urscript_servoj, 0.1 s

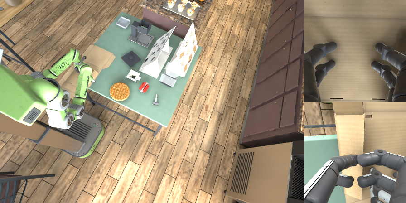R joints -17 -25 49 88 144 135 61, 389 -38 798, 0 25 -97, -2 97 25, 0, tips 0 11 142, 18 11 108, -18 11 108, -18 -11 108. L joints -20 -10 49 65 131 132 -118, 466 55 777, 0 0 -100, 1 -100 0, 64, tips 18 41 147, 18 -39 146, -18 -45 147, -18 39 146. Torso joints 671. Base. Camera -22 -723 2064, 38 7 -92, 43 -89 11
servoj([-0.3036, -0.4449, 0.8488, 1.5343, 2.5183, 2.3512, 1.0610]) # right
rq_move(255) # right
set_thumb([0.000, 0.011, 0.142]) # right
set_index([0.018, 0.011, 0.108]) # right
set_middle([-0.018, 0.011, 0.108]) # right
set_ring([-0.018, -0.011, 0.108]) # right
servoj([-0.3524, -0.1681, 0.8619, 1.1347, 2.2938, 2.3074, -2.0569]) # left
rq_move(125) # left
set_thumb([0.018, 0.041, 0.147]) # left
set_index([0.018, -0.039, 0.146]) # left
set_middle([-0.018, -0.045, 0.147]) # left
set_ring([-0.018, 0.039, 0.146]) # left
set_torso([0.671])
set_base([0.000, 0.000, 0.0000])

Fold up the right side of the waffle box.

servoj([-0.3000, -0.4428, 0.8396, 1.5315, 2.5336, 2.3441, 1.0632]) # right
set_thumb([0.002, 0.018, 0.137]) # right
set_ring([-0.018, -0.011, 0.109]) # right
servoj([-0.3538, -0.1682, 0.8365, 1.1427, 2.3197, 2.2793, -2.0286]) # left
rq_move(123) # left
set_index([0.018, -0.040, 0.147]) # left
set_middle([-0.018, -0.034, 0.147]) # left
set_ring([-0.018, 0.052, 0.146]) # left
set_torso([0.670])
set_base([0.000, 0.000, 0.0005])
